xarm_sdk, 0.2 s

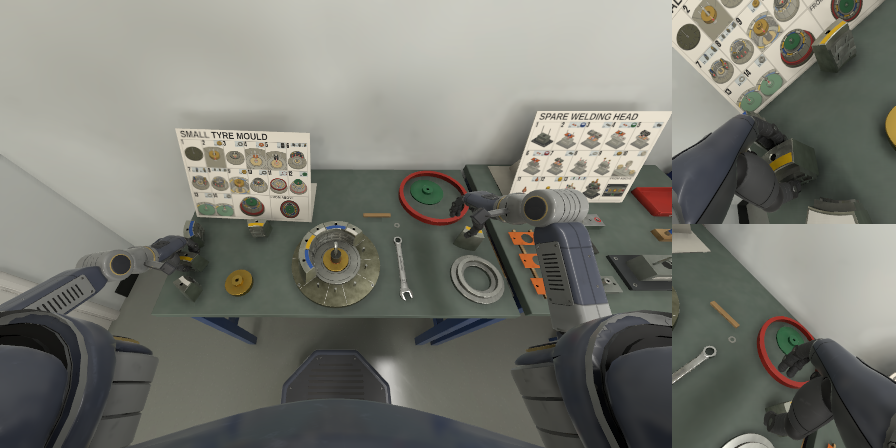R 469 -343 172, 0 0 -100, 98 18 0, 54, tips 15 12 124, 23 81 126, 6 81 125, -10 40 66, -21 39 59. L 418 448 43, 1 0 -100, -99 13 -1, 34, tips 15 -22 124, 24 -71 125, 5 -71 125, -10 -41 58, -21 -40 53. Base. Head 0 56. Camera 104 0 704, 56 0 -83, 0 -100 0
right.set_servo_cartesian([469.1, -342.7, 172.1, -180.0, 0.0, 100.2])
right.set_gripper_position(478)
right.move_thumb(15.1, 12.3, 124.2)
right.move_index(23.2, 81.2, 125.9)
right.move_middle(6.2, 81.4, 125.4)
right.move_ring(-10.1, 40.3, 66.1)
right.move_little(-21.3, 38.7, 59.2)
left.set_servo_cartesian([417.6, 448.4, 43.1, -179.5, 0.1, -97.3])
left.set_gripper_position(301)
left.move_thumb(15.4, -21.9, 124.0)
left.move_index(23.7, -70.9, 125.4)
left.move_middle(4.8, -70.8, 125.0)
left.move_ring(-9.6, -40.9, 57.6)
left.move_little(-21.1, -39.7, 52.5)
base.move(0.0, 0.0, 0.0)
head.move(0.1, 55.7)

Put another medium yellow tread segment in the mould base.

right.set_servo_cartesian([469.1, -342.5, 172.2, -180.0, 0.0, 100.2])
right.move_thumb(14.9, 12.5, 124.2)
right.move_index(23.0, 81.5, 125.9)
right.move_middle(6.5, 81.7, 124.7)
right.move_ring(-10.2, 40.3, 65.6)
right.move_little(-21.0, 38.7, 59.3)
left.set_servo_cartesian([417.1, 448.7, 42.2, -179.9, 0.1, -97.3])
left.set_gripper_position(172)
left.move_thumb(20.2, -64.5, 106.0)
left.move_index(20.7, -45.9, 117.0)
left.move_middle(4.9, -48.0, 115.8)
left.move_ring(-10.6, -41.8, 56.7)
left.move_little(-21.1, -40.7, 51.6)
